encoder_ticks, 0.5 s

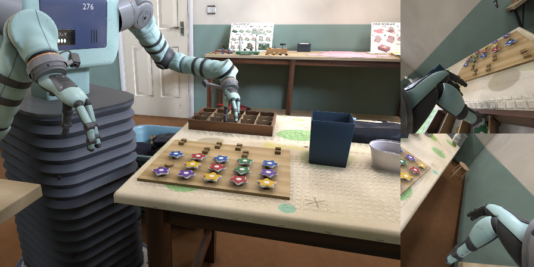R joints 23 15 -7 140 68 -149 82, 419 -196 171, 0 0 -100, 100 0 0, 81, tips 13 -10 103, 18 89 104, 3 89 105. L joints -21 47 18 111 109 -60 -29, 343 396 54, 13 -26 -96, -85 47 -24, 49, tips 13 2 105, 13 -81 105, 5 -37 62. Torso joints 195. Base. Camera 936 -476 364, -61 73 -32, 77 64 0
2310,2223,1968,3638,2822,356,2981,81,13,-10,103,18,89,104,3,89,105,1814,2586,2254,3311,3288,1370,1717,49,13,2,105,13,-81,105,5,-37,62,195,0,0,2048

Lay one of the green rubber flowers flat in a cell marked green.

2310,2223,1968,3638,2822,356,2981,81,13,-10,103,18,89,104,3,89,105,1822,2571,2240,3293,3280,1373,1697,48,13,2,105,13,-81,105,5,-37,62,195,0,0,2048
